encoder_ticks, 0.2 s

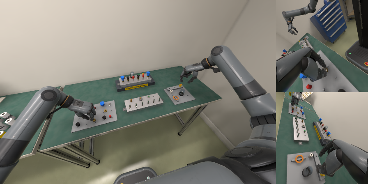R joints 15 69 8 92 97 -84 -40, 544 -458 141, 2 3 -100, 67 74 4, 17, tips 17 24 123, 26 69 125, 6 44 75, -13 40 67. L joints 18 49 -12 117 92 -93 -54, 461 187 47, -1 -3 -100, 15 99 -4, 1, tips 16 -32 124, 24 -55 125, 6 -44 73, -13 -40 64. Torso joints 605. Base. Head -14 45. Camera 129 -19 533, 69 -17 -71, -24 -97 0
2221,2838,2139,3093,3147,1096,1587,17,17,24,123,26,69,125,6,44,75,-13,40,67,2255,2603,1911,3381,3093,992,1437,1,16,-32,124,24,-55,125,6,-44,73,-13,-40,64,605,0,0,2048,1892,2559

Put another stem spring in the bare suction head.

2221,2838,2139,3093,3147,1096,1588,16,17,24,123,26,69,125,6,44,75,-13,40,67,2282,2571,1864,3427,3019,1047,1580,1,18,-43,121,23,-46,122,6,-44,70,-13,-40,61,605,0,0,2048,1893,2559
